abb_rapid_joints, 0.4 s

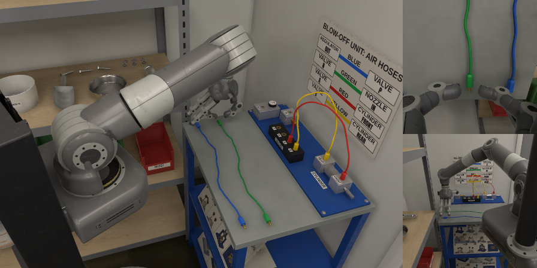R joints 15 69 53 81 144 -71 92, 663 189 38, -5 2 -100, -91 41 5, 26, tips 0 -26 158, 30 124 157, 0 23 160, -30 124 157. Torso joints 855. Base. Camera -124 -590 870, 51 58 -64, 75 -66 1
MoveAbsJ [15.0,69.4,52.8,80.6,143.6,-71.3,92.3], vmax, fine, tool0;
g_MoveTo 26.3;
Set_thumb [0.0,-26.1,157.8];
Set_index [30.3,124.1,156.9];
Set_middle [0.0,23.5,160.2];
Set_ring [-30.3,124.5,157.1];
Set_torso [854.7];
Set_base [0.0,0.0,0.0];

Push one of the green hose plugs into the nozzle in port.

MoveAbsJ [15.0,71.3,51.2,81.3,141.1,-68.3,91.9], vmax, fine, tool0;
g_MoveTo 26.2;
Set_thumb [0.0,-26.0,157.9];
Set_index [30.3,124.0,156.8];
Set_middle [0.0,24.3,160.3];
Set_ring [-30.3,124.1,157.9];
